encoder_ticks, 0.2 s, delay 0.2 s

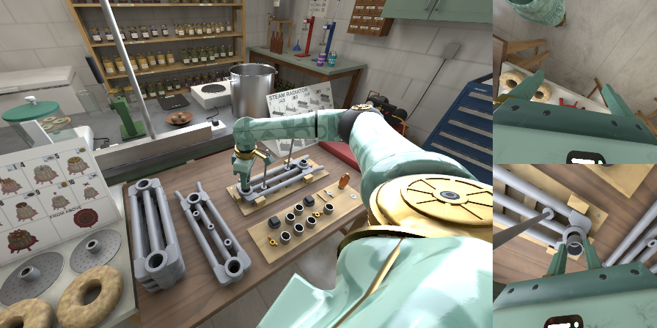R joints 79 66 -87 93 109 -91 29, 478 -411 81, 0 1 -100, -43 90 1, 31. L joints -15 82 48 134 161 -147 101, 298 399 289, -1 -1 -100, -1 100 -1, 110. Torso joints 305. Base. Head -46 40. Camera 138 -61 578, 53 -55 -65, -72 -69 0
2952,2800,1057,3104,3284,1018,2373,31,1872,2980,2592,3573,3881,379,3199,110,305,0,0,2048,1524,2507

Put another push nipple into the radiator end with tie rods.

2911,2780,1054,3072,3244,1072,2347,22,1872,2980,2592,3573,3881,379,3199,110,305,0,0,2048,1524,2507
